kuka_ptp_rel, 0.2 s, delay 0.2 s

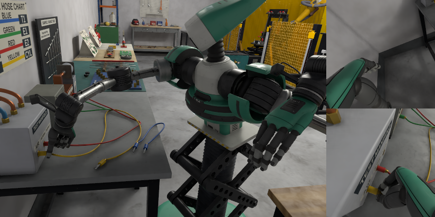R joints 93 14 -82 61 53 -103 167, 674 -125 49, 48 11 -87, -36 -88 -31, 0, tips 11 39 124, 16 53 126, 6 45 63, -10 43 56, -22 42 51. L joints 135 132 -73 143 102 -96 12, 261 402 232, 0 0 -100, -100 0 0, 96, tips 15 12 123, 21 -106 124, 4 -106 125, -13 -107 122, -28 -104 102. Torso joints 177. Base. Camera 733 667 520, -50 -78 -38, -85 52 5

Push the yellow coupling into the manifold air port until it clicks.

R: PTP_REL {A1 -0.07, A2 0.11, A3 0.03, A4 0.13, A5 -0.03, A6 0.00, A7 0.02}
